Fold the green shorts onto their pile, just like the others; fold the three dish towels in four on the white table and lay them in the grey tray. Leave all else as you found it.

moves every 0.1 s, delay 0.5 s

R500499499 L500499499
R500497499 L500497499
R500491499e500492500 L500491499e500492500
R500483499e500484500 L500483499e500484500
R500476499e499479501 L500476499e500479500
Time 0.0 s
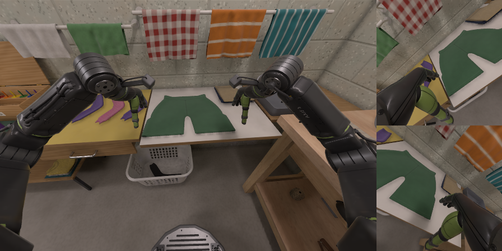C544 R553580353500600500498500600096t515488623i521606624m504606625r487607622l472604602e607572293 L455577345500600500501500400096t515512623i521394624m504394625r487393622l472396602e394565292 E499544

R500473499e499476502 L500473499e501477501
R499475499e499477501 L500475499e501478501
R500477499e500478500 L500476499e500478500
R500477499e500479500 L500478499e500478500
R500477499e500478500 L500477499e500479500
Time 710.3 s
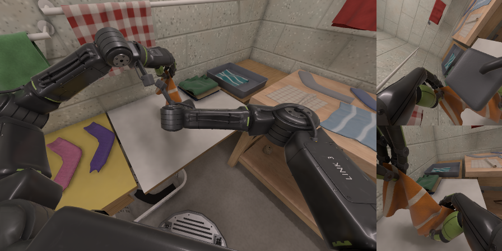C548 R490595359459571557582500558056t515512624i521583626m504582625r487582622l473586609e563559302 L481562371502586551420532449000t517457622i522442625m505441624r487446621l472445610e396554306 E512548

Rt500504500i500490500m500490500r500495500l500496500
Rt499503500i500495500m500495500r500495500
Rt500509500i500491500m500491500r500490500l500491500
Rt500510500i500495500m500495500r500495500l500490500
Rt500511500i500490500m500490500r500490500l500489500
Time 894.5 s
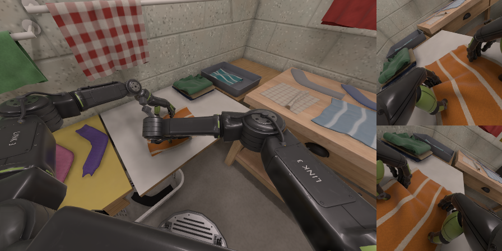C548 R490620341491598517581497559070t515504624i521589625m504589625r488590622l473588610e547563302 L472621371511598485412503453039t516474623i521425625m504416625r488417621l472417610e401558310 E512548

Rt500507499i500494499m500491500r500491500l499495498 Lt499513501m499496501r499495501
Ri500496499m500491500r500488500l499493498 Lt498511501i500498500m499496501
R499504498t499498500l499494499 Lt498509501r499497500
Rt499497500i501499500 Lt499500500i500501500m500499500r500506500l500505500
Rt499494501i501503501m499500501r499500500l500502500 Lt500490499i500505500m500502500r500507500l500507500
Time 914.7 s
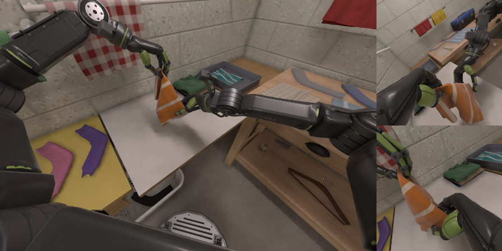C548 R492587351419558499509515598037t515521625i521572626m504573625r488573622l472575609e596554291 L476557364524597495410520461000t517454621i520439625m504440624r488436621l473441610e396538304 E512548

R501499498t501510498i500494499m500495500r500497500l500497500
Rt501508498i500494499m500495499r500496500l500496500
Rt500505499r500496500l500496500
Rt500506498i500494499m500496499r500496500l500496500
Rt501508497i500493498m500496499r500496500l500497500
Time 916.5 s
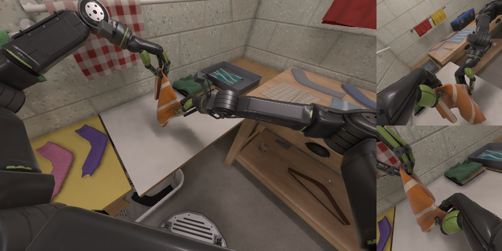C548 R489588350419558499509515598001t516543621i521559625m505559624r488556622l473557609e594555293 L476557364524597495410520461000t517454621i520439625m504440624r488436621l473441610e396538304 E512548

Rt501514494m500494498r500499500
R501499499500501500500l500499500
R501499497500502498500 L500500499
R501499495500504496500 L499502500500499499500
R501498494501506495500 L498504502
R501498494501506494500i499487495 L498505502500499499500
R501497494500507492500 L498505502500499499500
R501497493500507491500 L498506502501499499500
R501498492500508491500 L498507503501498499500
R501498492500508491500 L498507503
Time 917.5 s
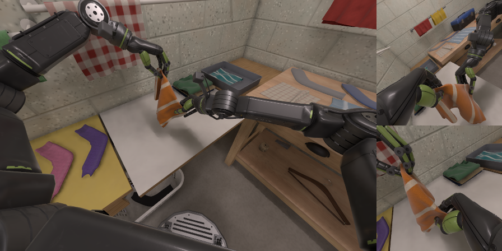C548 R489588350420560500512515598001t516543622i521559625m504558625r488553622l473555609e594554293 L476558364524597495410520461000t517454621i520439625m504440624r488436621l473441610e395538304 E512548

R501497492499509491500 L498508503500499499500
R501496492499509491500 L497509503500499499500
R501496492498509491500 L497509503500498499500
R500495493498510490500 L498509502500498498500
R500495493497510490500 L498510502
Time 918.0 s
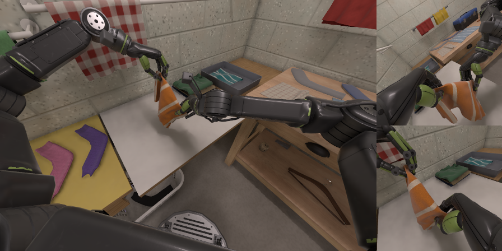C548 R490588347430571511528512595001t516543622i521559625m504558625r488553622l473555609e589550295 L474562366526596497412523459000t517454621i520439625m504440624r488436621l473441610e394541303 E512548

R500495493497510490500 L498510502501499499500e497502497
R500495494497510491500 L499511502501498499500
R499495494497509491500 L499510501500498499500
R499495495496509491500 L499510501500499499500
R499495495496509491500 L499510501500499499500
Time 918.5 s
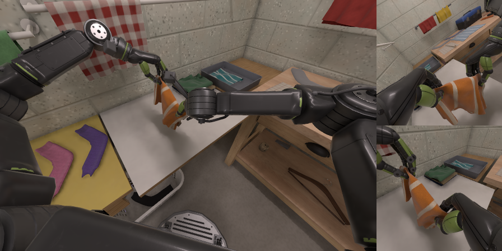C548 R491587344446582520545508589001t516543622i521559625m504558625r488553622l473555609e580542298 L473567369529596497413525456000t517454621i520439625m504440624r488436621l473441610e393543303 E512548

R499496496496509492500 L499510500500498499500
R499496497496509493500 L500509499
R499496497496509493500 L501507499501499499500
R499496497496508494500 L501507499501499499500
R499496498496507495500 L500507499
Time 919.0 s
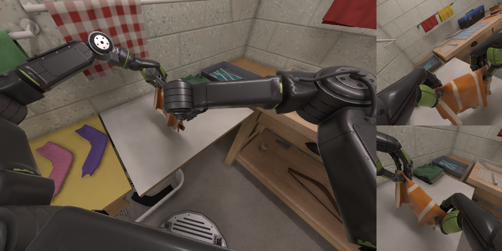C548 R491585342465591522561504579001t515543621i521559625m504558625r488553622l473555609e567535300 L472573370531595498415527454000t517454621i520439625m504440624r488436621l473441610e392545302 E512548

R499497498497506495500 L500505499500499499500
R500498498498504497500 L500503499
hold
R501499498500500500500
hold
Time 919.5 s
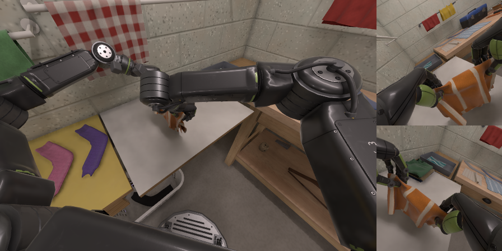C548 R491584340480596520573501568001t515543621i521559625m504559625r488553622l473555609e556532300 L471578371533595499417528453000t517454621i520439625m504440624r488436621l473441610e391548301 E512548

R501499499
L501498499
hold
hold
hold
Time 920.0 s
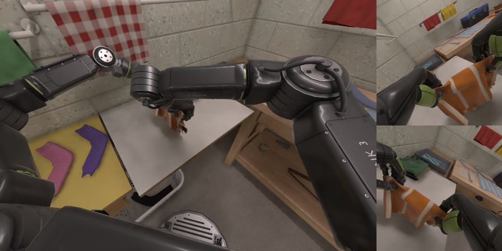C548 R491584340487598516578500563001t515543621i521559625m504559625r488553622l473555609e552532300 L471580371534594499417529452000t517454621i520439625m504440624r488436621l473441610e391549300 E512548

hold
hold
hold
hold
hold
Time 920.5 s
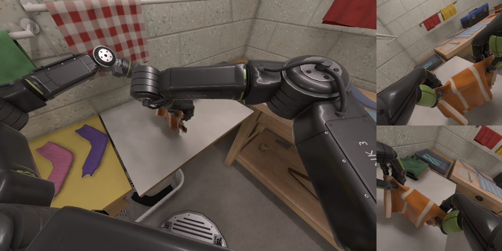C548 R491584340487598517578500563001t515543621i521559625m504559625r488553622l473555609e551532300 L471580371534594499417529452000t517454621i520439625m504440624r488436621l473441610e391549301 E512548

hold
hold
hold
hold
hold
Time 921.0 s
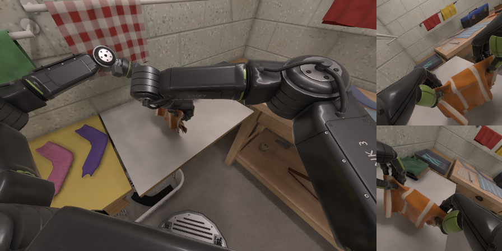C548 R491584340487598517578500563001t515543621i521559625m504559625r488553622l473555609e551532300 L471580371534594499417529452000t517454621i520439625m504440624r488436621l473441610e391549301 E512548

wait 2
R503505499499500500500 L503507502501498501500
R507513501498500500500 L507516506501496502500
R514520507498500500500 L516523510501497502500
R522523513498500501500 L524525515502499502500
R530524520498500501500e523520504 L533528521e527506524
R536525524498499501500e527528504 L538529525501499502500
R539527525498500501500e527528502 L540529527501499502500
R538528524498500500500e525522499 L540530526502499502500
R533525522498500500500e520519498 L536528523
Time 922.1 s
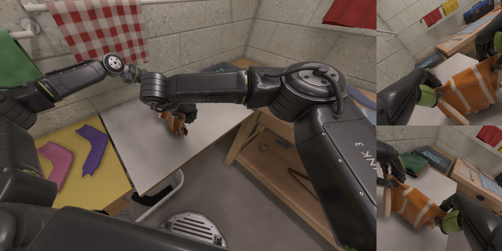C548 R495591342487598514578502563001t515543621i521559625m504559625r488553622l473555609e554534301 L476588375532595502419528449000t517454621i520439625m504440624r488436621l473441610e393550303 E512548

R528522518498500501500 L530526519502499502500
R521518513e511516499 L522520514
R514514508 L514514508
R507507503 L507506504501500500500
hold
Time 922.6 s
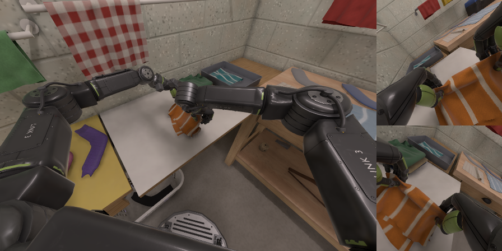C548 R513606355486599509577505563001t515543621i521559625m504559625r488553622l473555609e568547301 L495605388528596503418526449000t517454621i520439625m504440624r488436621l473441610e411555316 E512548

hold
hold
hold
R501498499t502508497i500491497m500497498r500502500l500502500
R501497499t501497501i500499499m500501500r500507500l500507500
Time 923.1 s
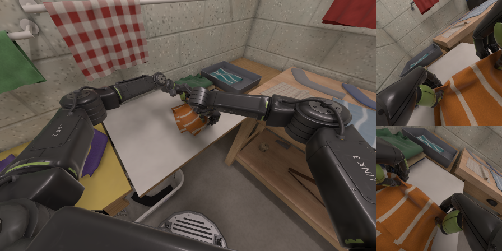C548 R521613361485599508577507563001t515543621i521559625m504559625r488553622l473555609e573553300 L503613394527596505418526449000t517454621i520439625m504440624r488436621l473441610e425561322 E512548

R502496498t500487503i500505500m500506500r500511500l499510500
R502495498501500501500t500483503i500509500m500509501r500508499l500510500
R502494498t499487502i500507501m500506501r500506500 L501498498
R503493498502500501500t500491500i500507500m500506500r500507500l500507500
R504492497502500502500t500496500l500506500 L500497498
R505487496503499502500t500497500m500503500r500505500l500505500 L500496498
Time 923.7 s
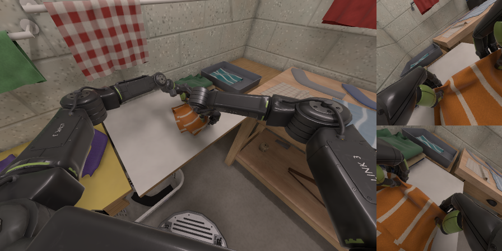C548 R521613361485599508577507563003t516541622i521559625m504559625r488558622l473559609e573553300 L504613394527596505418526449000t517454621i520439625m504440624r488436621l473441610e425562322 E512548

R508482494504498502500t500498500i500502500m500502500r500503500l500503500 L500496498500500499500
R510478493505497502500m500502500 L499495498
R512476493505495503500t500498500i500502500m500502500r500502500l500502500 L498493497499500500500
R511476496506494503500l500501500 L497491496499500500500
R510479498506493504500t500498500m500501500l500501500 L496490495
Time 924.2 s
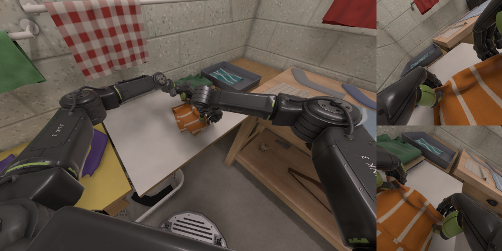C548 R522610360482598511577507563030t515524624i521570625m504569625r488569621l472572609e576552300 L503613394527596505418526449000t517454621i520439625m504440624r488436621l473441610e425561322 E512548

R510483501507492505500i500501500m500501500r500501500l500501500 L495485494499502499500
R510485504507490506500i500501500m500502500r500501500 L494480493499503500500
R511487506507488508500t500499500i500501500m500501500r500501500l500501500 L492475490499504500500
R513489506507487509500t500499500i500501500m500501500r500501500l500501500 L490471488499506500500
R513490505507486510500i500501500r500501500l500501500 L490467486500507500500e490486497
